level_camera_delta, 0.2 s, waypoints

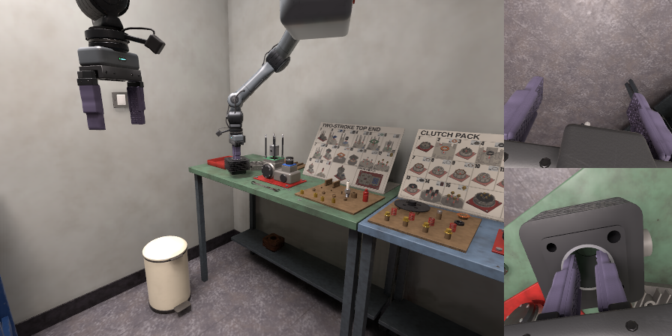R -82 305 1369, 0 100 0, -36 0 93, 20. L -253 41 520, 0 100 0, 29 0 96, 94. Base. Camera 403, 0 25 97, 100 1 0

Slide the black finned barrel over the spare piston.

R510448499500497501530 L499500502500500500500 B500500500
